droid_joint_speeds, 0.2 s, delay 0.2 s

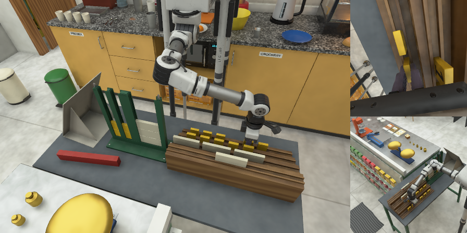R joints 1 94 -106 99 -88 74 7, 589 376 40, 0 0 -100, 100 0 0, 11. Torso joints 684. Base. Camera 1222 302 803, -65 -27 -71, -32 95 -6

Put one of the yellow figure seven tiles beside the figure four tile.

[0.02, 0.09, 0.10, 0.03, 0.10, 0.08, -0.01, 1.00, 0.000, 0.000, 0.000, 0.00]
